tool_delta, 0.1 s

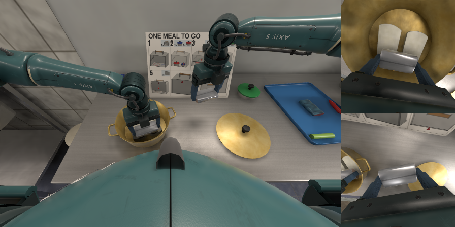R 131 322 347, 0 100 0, 94 0 35, 88. L -98 425 257, 0 100 0, 93 0 36, 88. Base. Head 0 52. Camera 473, 0 79 62, 100 0 0

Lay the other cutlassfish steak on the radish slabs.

R500500500500500500497 L499499502500500499497 B500500500
